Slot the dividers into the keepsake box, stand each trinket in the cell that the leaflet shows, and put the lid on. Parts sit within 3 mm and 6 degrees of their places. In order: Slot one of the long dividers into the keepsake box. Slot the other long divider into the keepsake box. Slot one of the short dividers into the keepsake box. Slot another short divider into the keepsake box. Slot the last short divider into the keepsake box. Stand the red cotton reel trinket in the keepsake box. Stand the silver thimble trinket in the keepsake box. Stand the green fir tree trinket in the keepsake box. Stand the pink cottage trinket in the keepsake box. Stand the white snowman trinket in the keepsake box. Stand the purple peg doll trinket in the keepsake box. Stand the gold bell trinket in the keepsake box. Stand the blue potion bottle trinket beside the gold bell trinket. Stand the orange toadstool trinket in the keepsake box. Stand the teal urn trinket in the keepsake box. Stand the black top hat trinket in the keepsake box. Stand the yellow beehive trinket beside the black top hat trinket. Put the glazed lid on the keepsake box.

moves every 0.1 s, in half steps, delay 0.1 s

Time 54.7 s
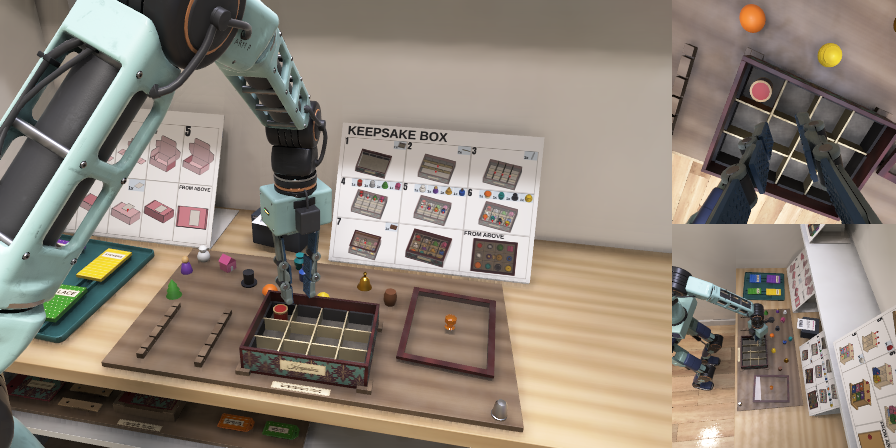C529 R489627429500600501588500547028e469509359

R596502447499524502500
R596502445500524500500
R597502446500526500500
R596502445500526500500
R596502445498524499500e535516474
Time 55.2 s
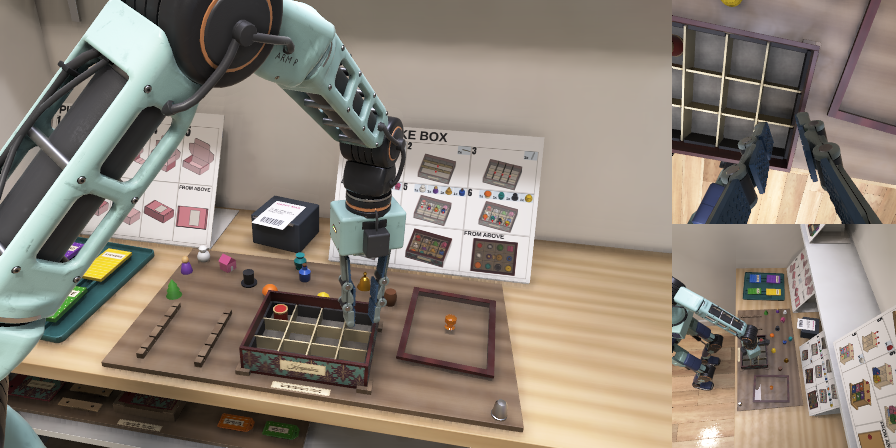C529 R515627415499600501597501525028e477510351

R595502446498524499500
R596500445498524499500
R597502443500524500500
R596500445501524498500
R596500447500524497500
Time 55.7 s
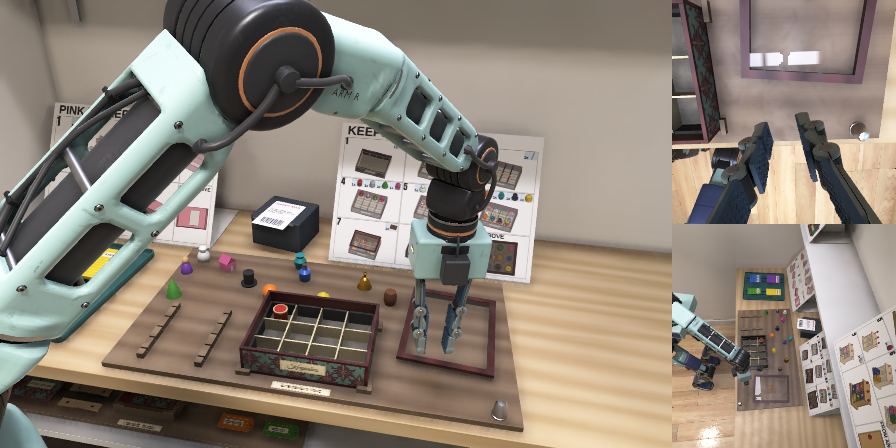C529 R541628399499600501600501502028e486515345

R593502448498524499500
R584518453500522500500
R570534460501520498500
R539544478500512497500
R512544495
